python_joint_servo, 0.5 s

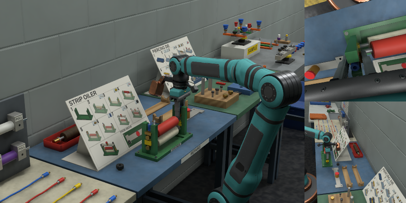R joints 37 -25 124 0 81 -22, 330 -201 934, 0 0 -100, 25 97 0, 30. Base. Camera -168 1783 1724, 28 -90 -34, -95 -30 0
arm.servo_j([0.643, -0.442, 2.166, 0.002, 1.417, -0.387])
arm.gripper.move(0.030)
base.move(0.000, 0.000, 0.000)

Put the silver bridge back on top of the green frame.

arm.servo_j([0.642, -0.442, 2.138, 0.002, 1.446, -0.386])
arm.gripper.move(0.043)
